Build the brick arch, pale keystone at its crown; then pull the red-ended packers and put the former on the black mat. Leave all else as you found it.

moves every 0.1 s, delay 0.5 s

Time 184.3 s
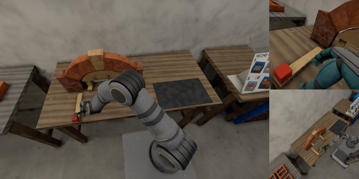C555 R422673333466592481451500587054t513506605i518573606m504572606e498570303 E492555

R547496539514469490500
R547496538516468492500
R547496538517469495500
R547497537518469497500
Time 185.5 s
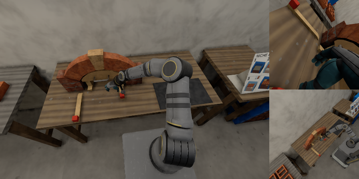C555 R467671371501598521400500503054t513506605i518573606m504572606e543579325 E492555

hold
hold
hold
hold
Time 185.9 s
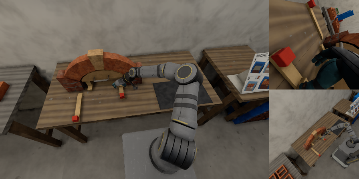C555 R475674378495594533401500484054t513506605i518573606m504572606e554587326 E492555

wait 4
R499508501t500504500i500496500m500496500
R499517502
R498525503500499500500t500501500i500499500m500499500
R499528504t500508499i500495499m500497499
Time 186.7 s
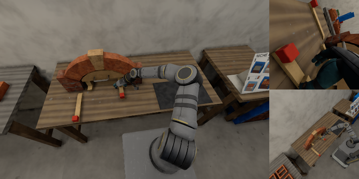C555 R476675379494594534402500482054t513506605i518573606m504572606e555590327 E492555

R499527504t500501500i500499500m500499500
R499523503t500506500i500496500m500497500
R500515502t500498500i500501500m499500500
hold
R500502500m500501500
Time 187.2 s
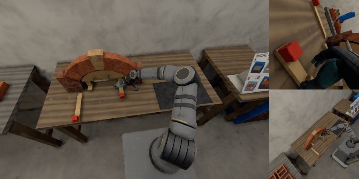C555 R475681380494594534402500482049t513508605i518570606m504570606e554595329 E492555

hold
hold
Rt500506500i500494500m500494500
Rt500512500i500489500m500489500
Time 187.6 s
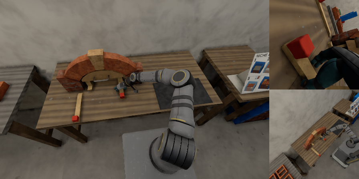C555 R475688381494594534402500482043t513512605i518567605m503568605e553600330 E492555

Rt500512500i500488500m500488500
Rt500511500i500488500m500488500
Rt500504499i500498499m500498499
Rt501517495i500491497m500495497
Rt503529489i499484494m500492496
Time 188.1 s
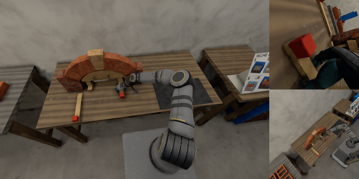C555 R475688381494594534402500482040t513512604i518566605m504566605e553600330 E492555

Rt503532487i499480493m500489496
Rt503532487i499478492m500487495
hold
hold
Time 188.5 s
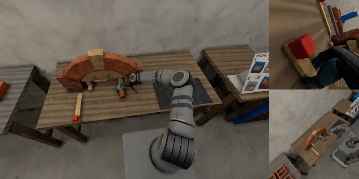C555 R475688381494594534402500482028t513519605i518559605m504559606e553600330 E492555

hold
R494499499500497500500
R488499499500495500500
R483499498500492500500
R481499497500491500500
R480499496500490500500
R479500496500490501500
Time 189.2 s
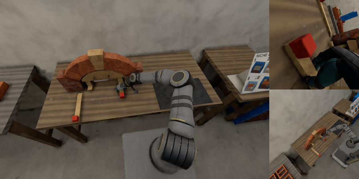C555 R475688381494594534402500481026t513520604i517558605m503559605e553600330 E492555

R479500496500490501500t497532487m501491497
R479500496500490501500
R480500496500490500500t493532487i501477492
R482501496500491500500
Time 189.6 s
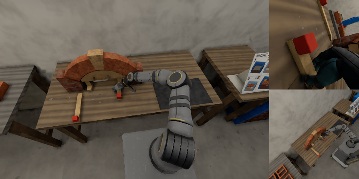C555 R469688380491594533404501472025t518520604i516559605m503557605e549602331 E492555

R487501497500493501500
Rt490532486
hold
R498501498t488532486
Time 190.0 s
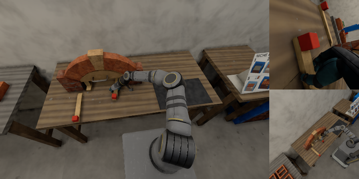C555 R463688379488594532407500464024t520520604i516559605m503555604e545605332 E492555

hold
Rt487532486
R496501498500496500500
R492501497499492500500t486533486m501494498
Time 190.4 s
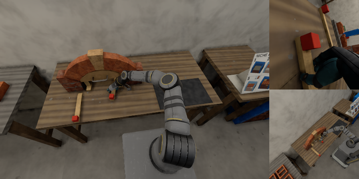C555 R460688379486594532409500459025t521520604i516560605m503555604e542607332 E492555

R489501496499489500500
R488502497499488500500t490532486m501491496
R492501497500491500500t504529489i500479492m501486495
R495500498500494500500t513527491m500484494
Rt518527493i499484494
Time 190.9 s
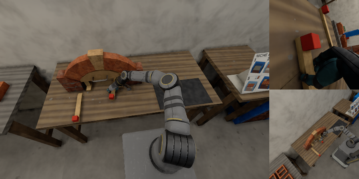C555 R458688378485594531410500457026t516520604i516559605m503556605e541608332 E492555

Rt520528492
Rt520529490
Rt519531489
R501500499500501500500
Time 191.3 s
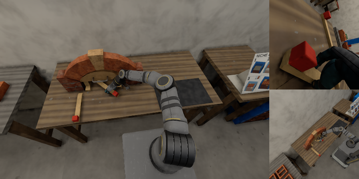C555 R456688377482594529415500448021t494523600i518554604m505560606e538610332 E492555

R502501491500504500500t516533487m499487495
R503501481500508500500
R504500469500513500500
R505500461500516500500t514534487i499482493m499488496
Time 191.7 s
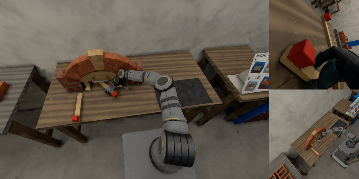C555 R455688377482594528416500446025t502519603i518555605m505558605e537611333 E492555

R505500457500517500500
R506501455500518500500
R506501455500518500500m501491497
R506501457499517500500
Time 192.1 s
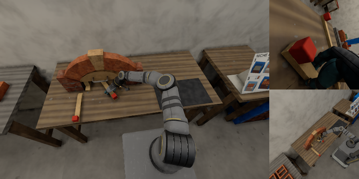C555 R455688374483594529413500450026t507519604i518556605m504558605e539609332 E492555

R506500464499515500500
R505500472499512500500
R503501483500508500500
R502501491
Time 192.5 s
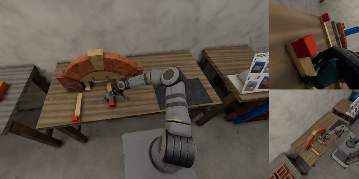C555 R457688360489594533405500468026t514518605i519557605m502556605e542596331 E492555

hold
hold
hold
hold
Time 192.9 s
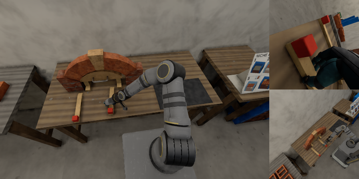C555 R459688348494594534401499485026t514519605i519557605m503557605e534581327 E492555

Rt502518495i499489497m500495498
Rt500501500i500499500m500499500
Rt500499500i500501500m500501500
Rt500499500i500501500m500502500
Rt501499500i500502500m500502500
R500497500t501498500i500502500m500503500
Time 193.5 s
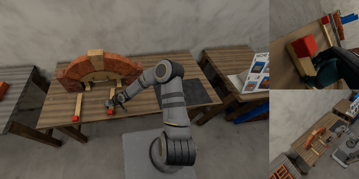C555 R459688347495594534401499486026t514518605i519558605m503557605e533580326 E492555

R500486499500501500500t500492499i500509500m500508500
R499474499500504502500t499492499i499510500m500509500
R496465503501512506500t499495500i499507500
R492463508502520510500t499499500i499502500e499475485
R490467514502525513500e495480487
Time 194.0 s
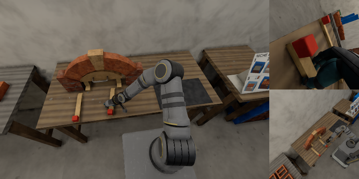C555 R459688347495594534401500486032t514515605i519560605m503560605e533580326 E492555

R489471517502528515500t499501500
R489475518502529516500
R488476518503530516500
R488477518503530516500
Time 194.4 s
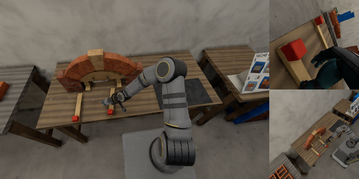C555 R458679348494593535400494497047t514509604i518569605m503568605e533573322 E492555

R488476518503530516500
R488476518503530516500
R488476518503530516500
R488477518503530516500
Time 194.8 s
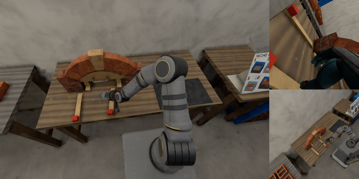C555 R454670354490591540407478528046t513509604i518569605m503569605e529569319 E492555

R487477518503530515500e482509501
R487477518503530515500
R488477518503530515500
R488479518502530515500
